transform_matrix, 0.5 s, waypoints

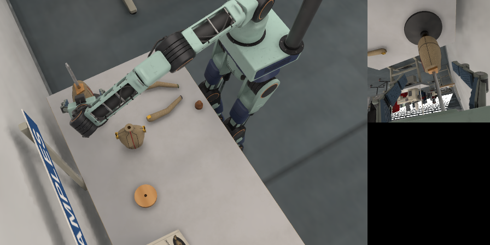R 666 -106 225, -10 -74 -67, 99 -14 0, 122. Base. Camera 644 615 1344, -21 -36 -91, -88 48 1
matrix: 0.095 0.990 -0.102 0.666 0.663 -0.139 -0.736 -0.106 -0.743 0.002 -0.670 0.225; gripper: 0.122
base: 0.000 0.000 0.000

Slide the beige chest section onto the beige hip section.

matrix: 0.132 0.976 -0.173 0.601 0.573 -0.217 -0.790 0.072 -0.809 0.006 -0.588 0.221
